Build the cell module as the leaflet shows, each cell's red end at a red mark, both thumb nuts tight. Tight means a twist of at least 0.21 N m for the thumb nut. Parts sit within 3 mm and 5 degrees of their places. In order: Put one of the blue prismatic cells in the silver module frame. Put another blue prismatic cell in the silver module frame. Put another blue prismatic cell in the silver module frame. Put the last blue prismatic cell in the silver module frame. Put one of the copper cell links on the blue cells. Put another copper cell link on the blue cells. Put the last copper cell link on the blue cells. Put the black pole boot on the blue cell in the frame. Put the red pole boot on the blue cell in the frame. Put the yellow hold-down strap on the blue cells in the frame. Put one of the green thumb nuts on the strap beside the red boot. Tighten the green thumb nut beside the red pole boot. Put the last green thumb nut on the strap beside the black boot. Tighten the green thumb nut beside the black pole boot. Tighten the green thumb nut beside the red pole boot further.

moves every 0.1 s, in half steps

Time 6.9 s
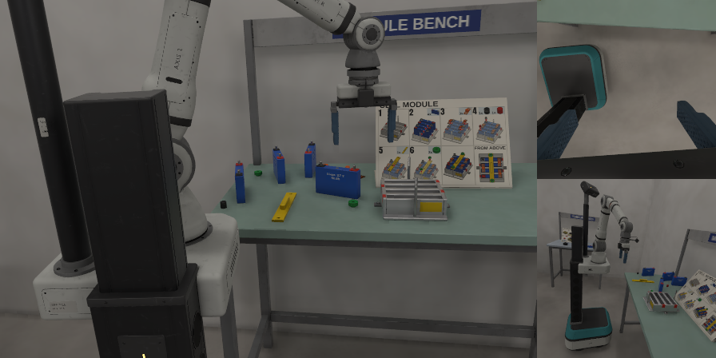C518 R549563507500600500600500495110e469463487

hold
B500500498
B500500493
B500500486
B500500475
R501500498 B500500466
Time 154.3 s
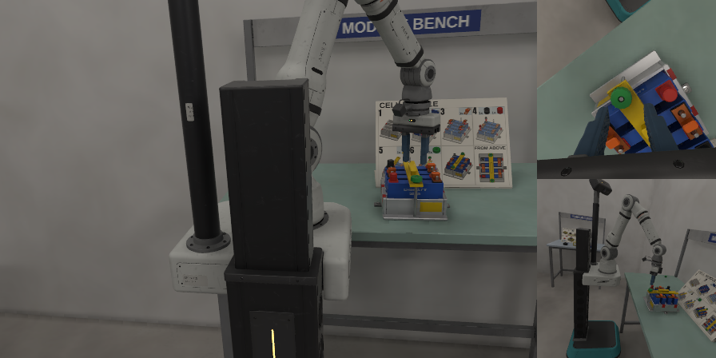C518 R592589553501600500422501562037e537467513

R441492561500434500515
R423512580499416502500
R416520590501406503500
R411524594502402501500
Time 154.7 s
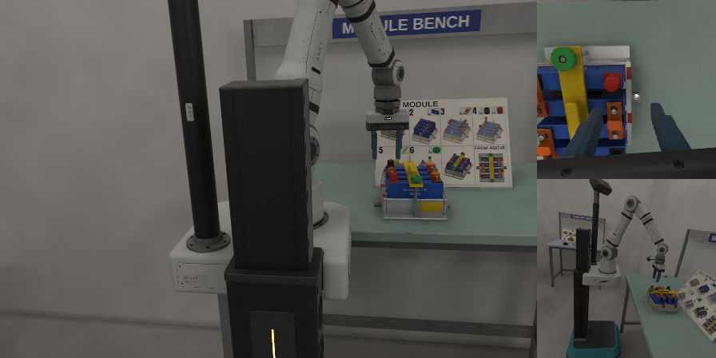C518 R576591571500600499400500503052e532467519

R411524594502400501500
R411522594502400501500
R413522595502400501500
R411522594502400501500
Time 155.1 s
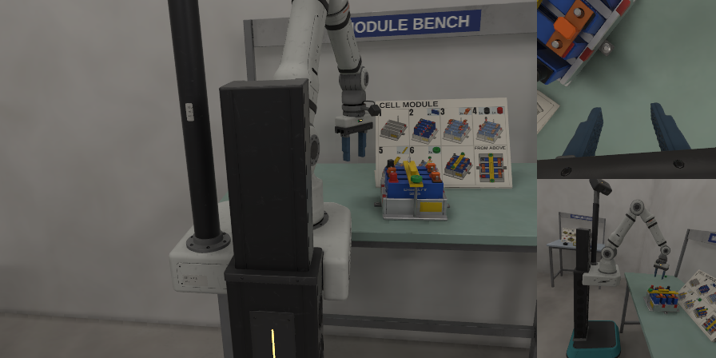C518 R556596591501600500425500434052e528470531

R411524594502400501500
R411524594502400501500
R413524595502402501500
R413524595502402501500
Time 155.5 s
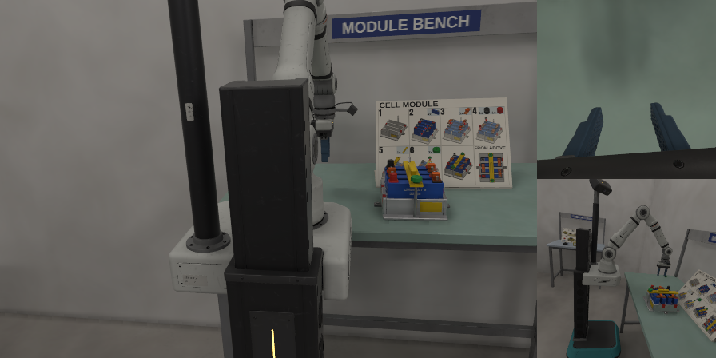C518 R536601612501600500489500401052e521476545

R411524594499400502500
R412522593500400500500
R412522593502400501500
R412522593502400501500
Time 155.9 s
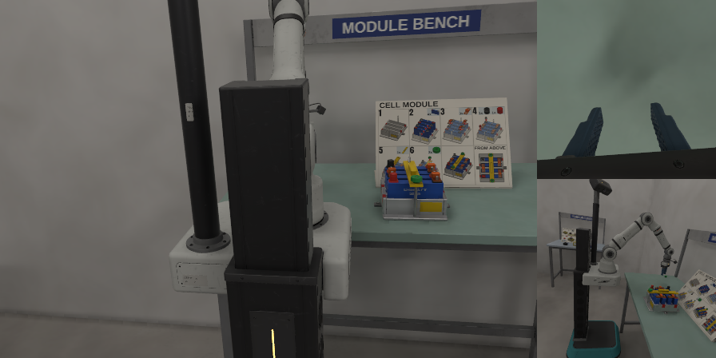C518 R517606631500600500560500420052e513485559

R414524594502402501500
R413524595502402501500
R414522594500400500500
R412524593500400500500
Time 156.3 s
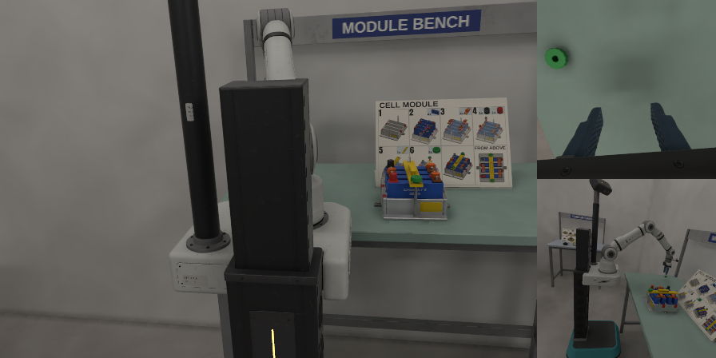C518 R498611651500600500598500482052e504499572

R412524593501404503500
R421524584502414501500
R435522570502426501500
R461522543502452501500
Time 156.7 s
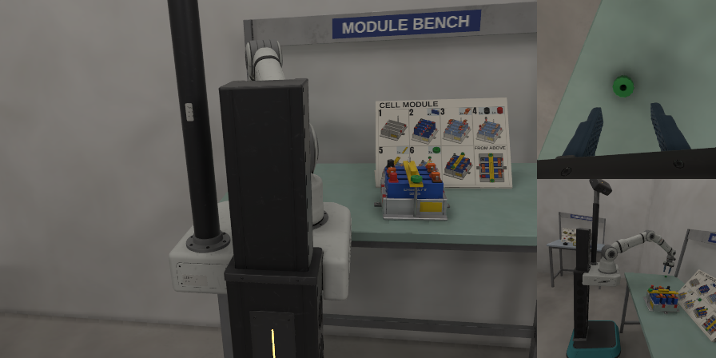C518 R483616667500600499591500541052e495518583

R482524522502478501500
R495514507
R499504502
hold
R503500499500500500500
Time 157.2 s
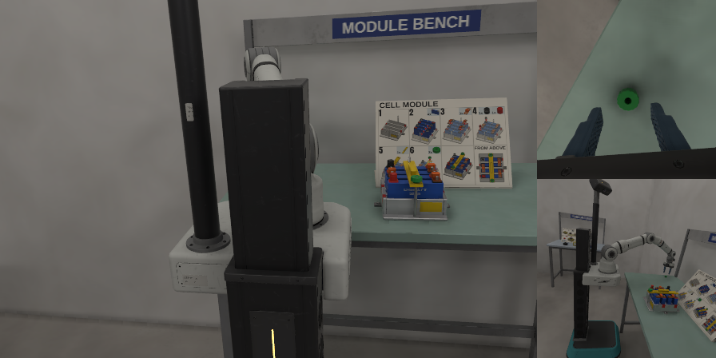C518 R482618669500600500589500546052e494524584

hold
R500502500
R500522500
R500542500
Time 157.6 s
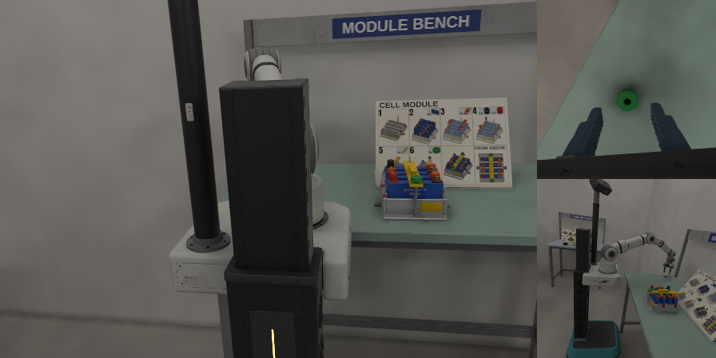C518 R482620669500600500589500546052e494525585

R500552500
R500546500500500500460
R501528498500500500460
R500510500500500500460
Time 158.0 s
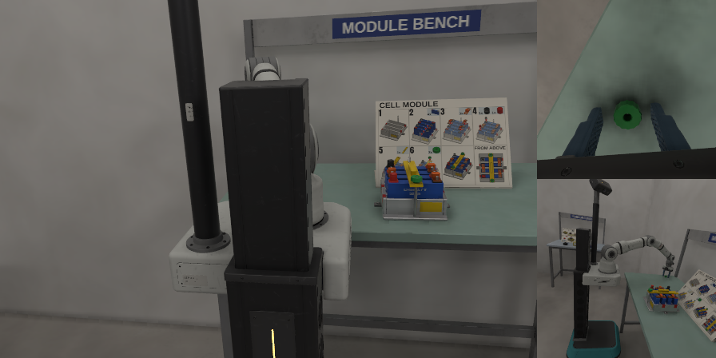C518 R482629669500600500589501546050e494530587

R500500500500500500460
R498500499500500500460
hold
R501500498
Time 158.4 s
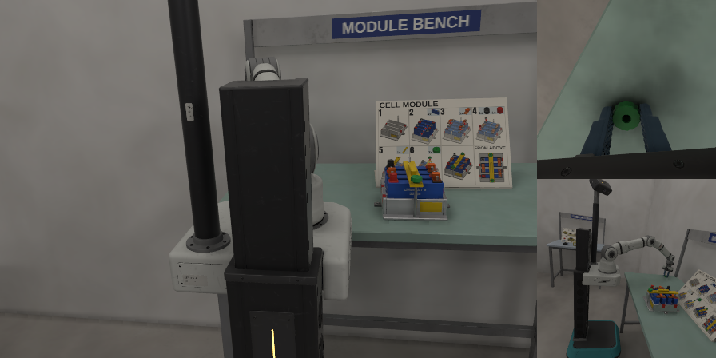C518 R482630669500600500589501546028e493530587

hold
hold
hold
R500478500
R501458498
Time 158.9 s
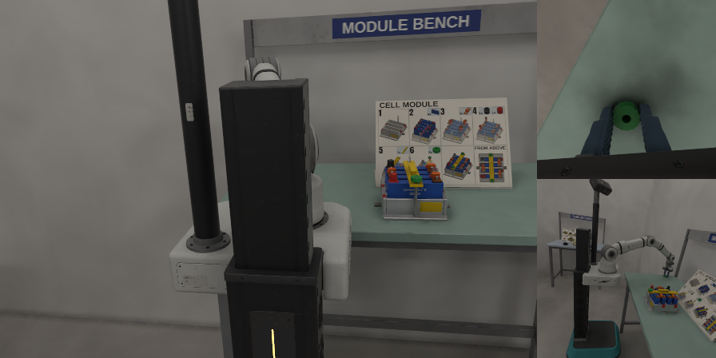C518 R482628669500600499589501546028e494529587

R513454492500494500500
R529464483500488500500
R556470468500478500500
R582472452500466500500
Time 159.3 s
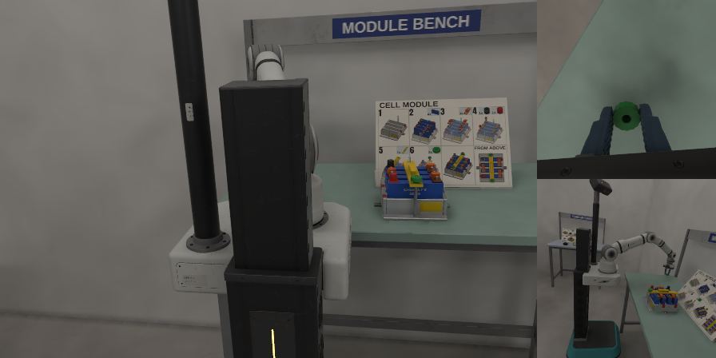C518 R488620665500600500584500554028e497519583

R600472443500460500500
R605472439500458500500
R606472437498456499500
R606472437498456499500
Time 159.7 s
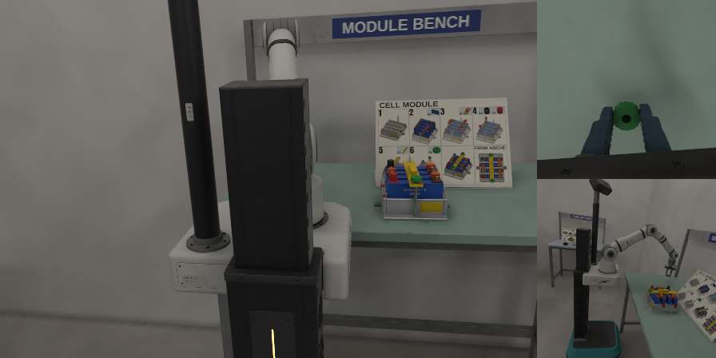C518 R511614652499600500563500577028e509504575

R607472440498456499500
R607472440500456500500
R608472438500458500500
R607470435498458499500
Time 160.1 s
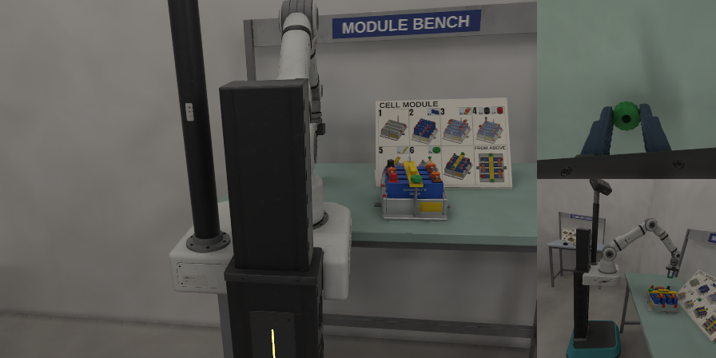C518 R534608639499600500535500594028e521494566

R606470437499456497500
R605472439501456498500
R607470440500456500500
R608470441498456499500
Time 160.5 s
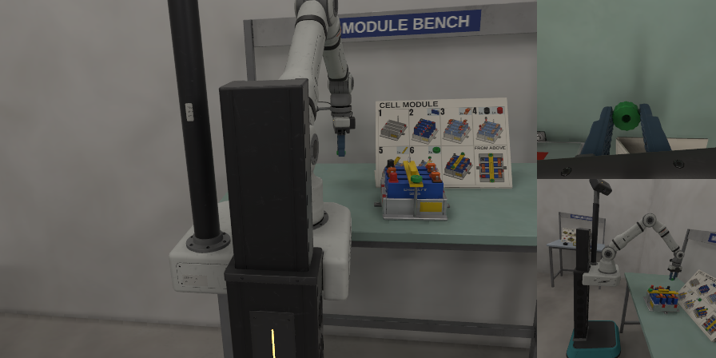C518 R555603627500600500507500600028e531487556

R608472441498456499500
R607472440498458499500
R606474437500458500500
R605472439500456500500
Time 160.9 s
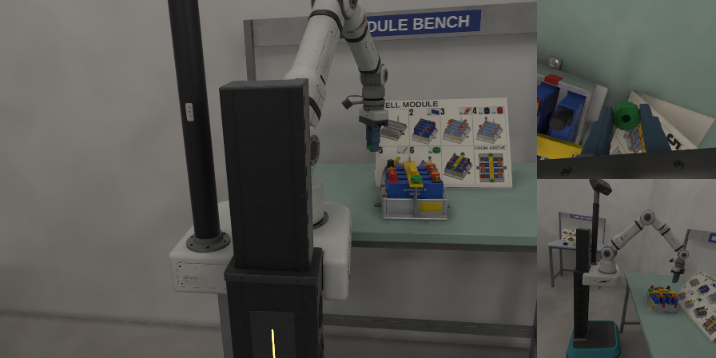C518 R581596612499600500471500596028e541484548

R603474442499458497500
R595476446499462497500
R573486458500470500500
R548500472500480500500
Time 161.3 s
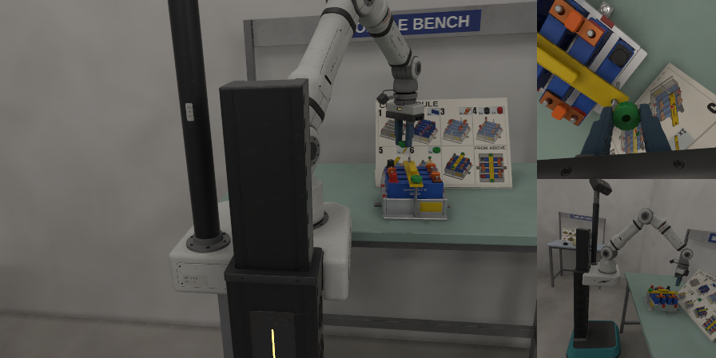C518 R601591601500600500446500584028e549483541

R522518489498490499500
R504528498
R499522502
R500508500
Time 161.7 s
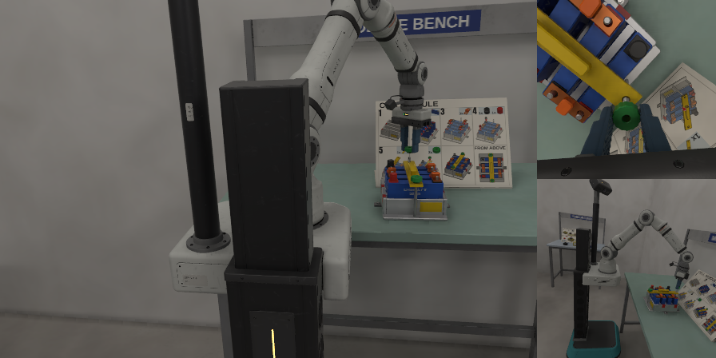C518 R604596600500600499442501581028e552486542

hold
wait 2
R498502499
R498506499502500501500
R500508500
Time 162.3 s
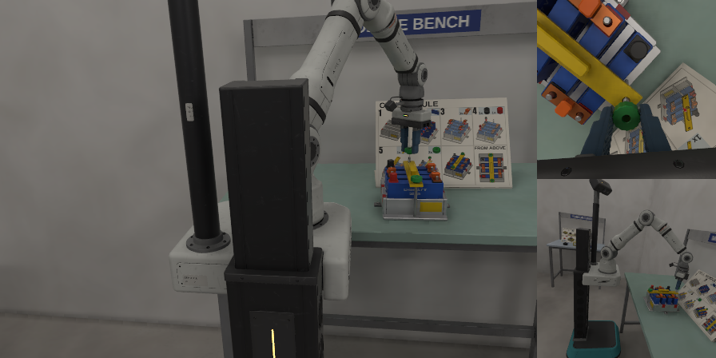C518 R604596600500600500442500582028e552486542

R500508500
R500508500
R500508500
R500508500
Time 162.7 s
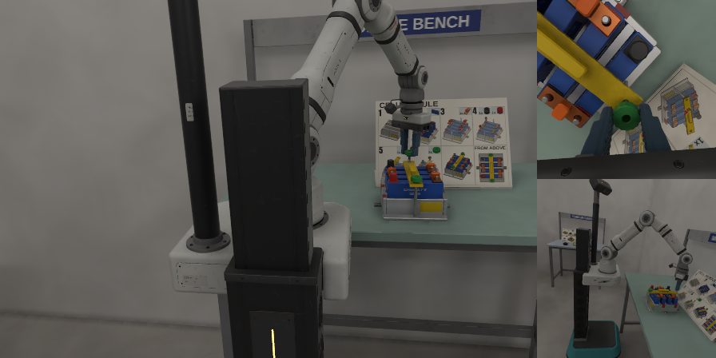C518 R604598600500600500442500582028e552486543

R500510500
R500510500
R500512500
R500510500
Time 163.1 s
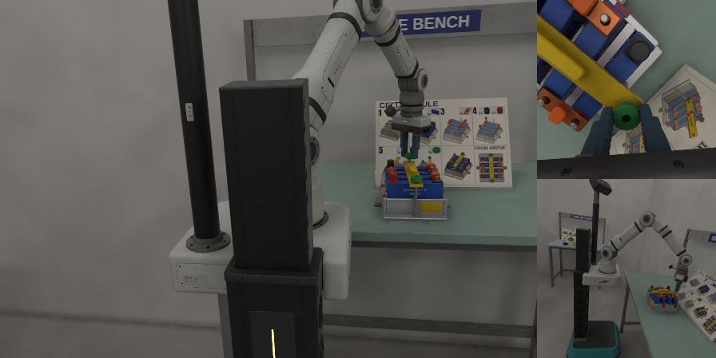C518 R604601600500600500442500582028e553487543

R500510500
R500506500
hold
hold
R500504500500546500500
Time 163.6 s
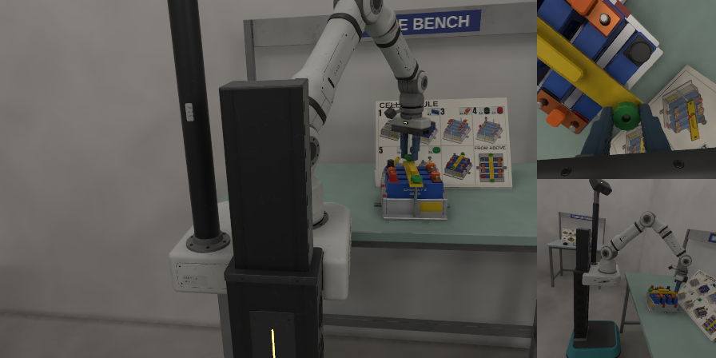C518 R604602600500600500442500582028e553488544

R500504500500592500500
R500504500500610500500
R500504500500612500500
R500504500500614500500
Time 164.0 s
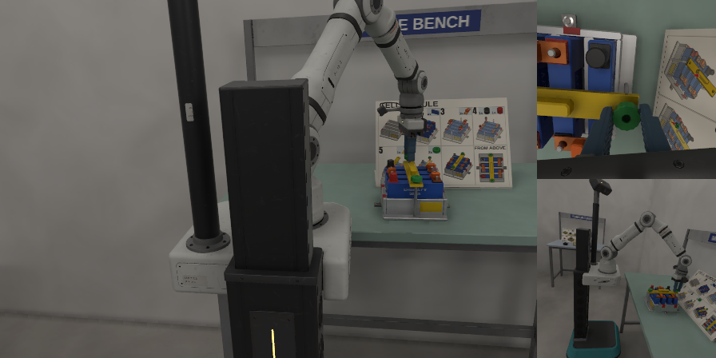C518 R603602599500600500513500599028e553488544

R500504500500614500500
R498504499500612500500
R498504499500612500500
R497504501500614500500
